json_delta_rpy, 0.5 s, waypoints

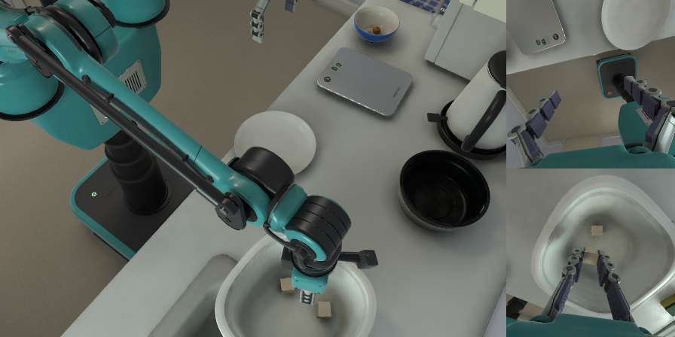R 785 -167 116, 6 2 -100, 37 -93 1, 24. L 400 273 205, 0 0 -100, 0 -100 0, 116. Camera 831 -394 878, -31 41 -86, 81 59 -1

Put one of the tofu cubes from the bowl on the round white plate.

{"right": {"position": {"x": -47.7, "y": 58.1, "z": 42.2}, "rotation": {"roll": 0.0, "pitch": 0.0, "yaw": -3.9}}, "left": {"rotation": {"roll": 0.0, "pitch": -0.1, "yaw": 0.0}}}
